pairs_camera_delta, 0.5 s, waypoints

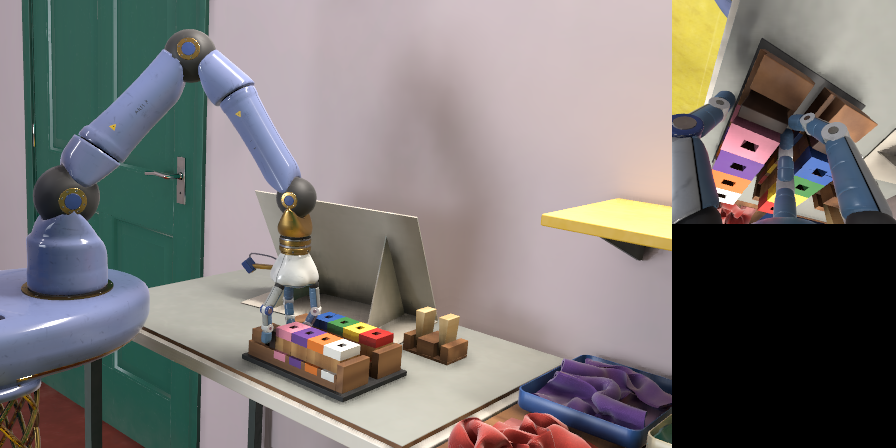R -82 197 1482, -4 98 20, 67 -13 73, 46, tips 0 -68 147, 11 8 147, -9 8 147. Base. Camera 574, 6 -98 -20

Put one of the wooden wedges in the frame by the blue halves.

position x=+1 y=-1 z=+1 grip=+6 thumb thumb_x=+0 thumb_y=-8 thumb_z=+0 index index_x=+1 index_y=-1 index_z=+0 middle middle_x=-2 middle_y=-1 middle_z=+0 | base forward=+0 left=+0 turn_left=+0.0
